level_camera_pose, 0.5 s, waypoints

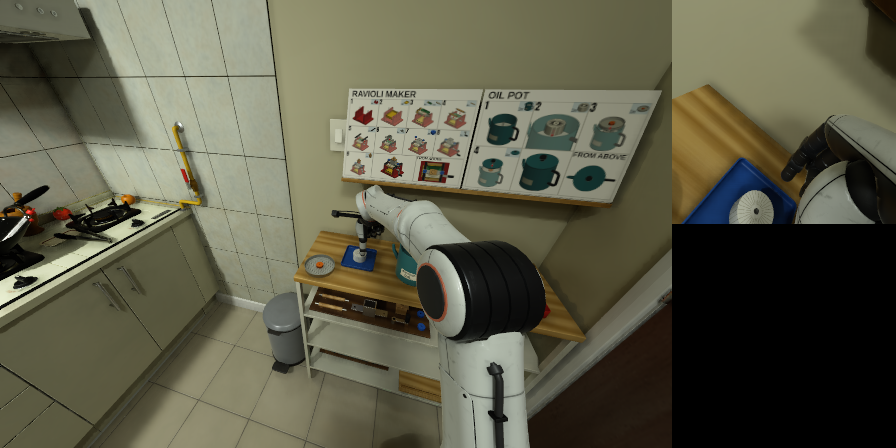R 111 544 717, 2 100 2, 17 -3 99, 45, tips 21 21 176, 22 112 178, 9 62 105, -14 57 94, -31 55 84. Camera 1418, 0 53 85, 100 0 0
R528636429502600502517497599045t500500500i500500500m500500500r500500500l500500500

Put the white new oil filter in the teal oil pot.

R525639432501600503517497599045
